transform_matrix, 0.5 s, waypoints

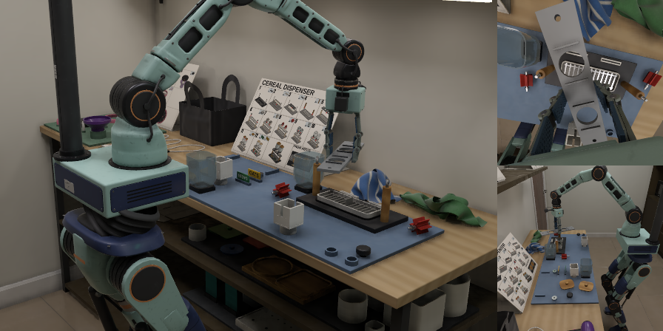R 572 -164 177, 0 0 -100, 46 -89 0, 59. Base. Camera -706 -1271 669, 62 73 -30, 76 -64 1
matrix: 0.890 0.456 -0.001 0.572 0.456 -0.890 -0.001 -0.164 -0.001 0.000 -1.000 0.177; gripper: 0.059
base: 0.000 0.000 0.000

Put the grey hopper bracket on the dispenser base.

matrix: 0.667 0.745 -0.001 0.572 0.745 -0.667 -0.002 -0.175 -0.002 0.000 -1.000 0.177; gripper: 0.046
